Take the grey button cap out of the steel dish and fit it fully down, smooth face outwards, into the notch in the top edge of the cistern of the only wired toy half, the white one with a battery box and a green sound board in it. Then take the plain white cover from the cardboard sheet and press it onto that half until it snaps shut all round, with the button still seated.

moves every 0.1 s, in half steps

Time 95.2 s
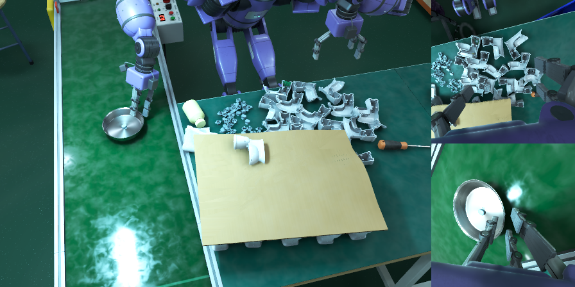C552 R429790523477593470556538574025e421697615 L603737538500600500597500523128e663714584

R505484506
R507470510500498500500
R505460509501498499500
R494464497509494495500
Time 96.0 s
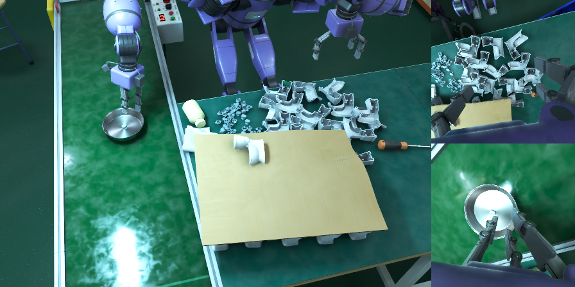C552 R422781517492599486547516587025e420700610 L603737538500600500597500523128e663714584

R453504451528478486500
R463504463520482490500
R476502476513490494500
R486500491507496499500
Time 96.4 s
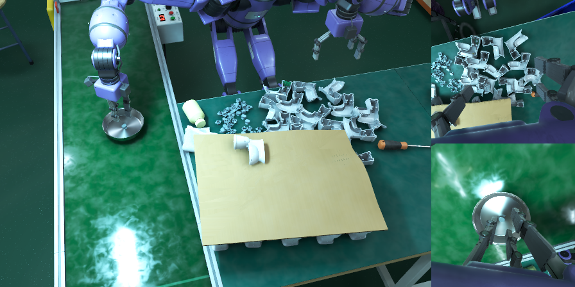C552 R415781510501600500537500593025e420708594 L603737538500600500597500523128e663714584

R496500498501498501500
hold
hold
hold
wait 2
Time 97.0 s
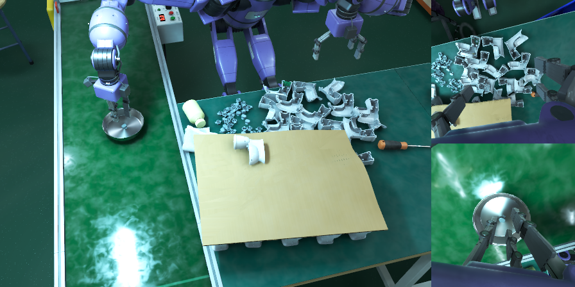C552 R415781510500600500537500593025e421709593 L603737538500600500597500523128e663714584

R499506499500498500500
R499514499
R499526499500494500500
R499532499500492500500
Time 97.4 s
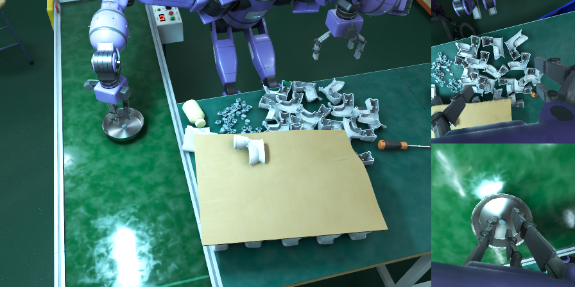C552 R414785510500600500534500594025e421709593 L603737538500600500597500523128e663714584

R500532500500494500500
R500526500500496500500
R500518500
R499514499
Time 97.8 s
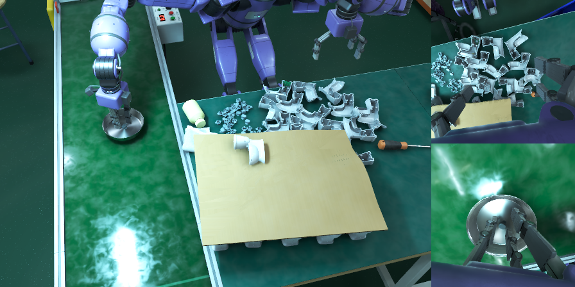C552 R414791510500600500531500595025e421710592 L603737538500600500597500523128e663714584

R500510500
R500506500
hold
hold
R500500500500498500490
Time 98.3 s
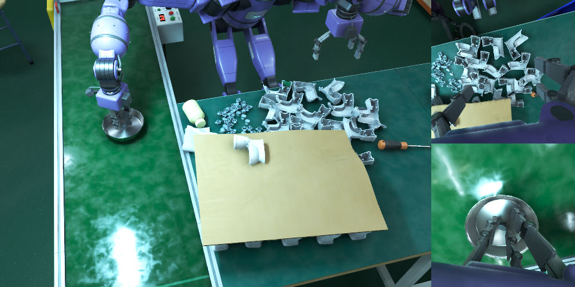C552 R414792510500600500531500595025e421710591 L603737538500600500597500523128e663714584

hold
hold
hold
hold
hold
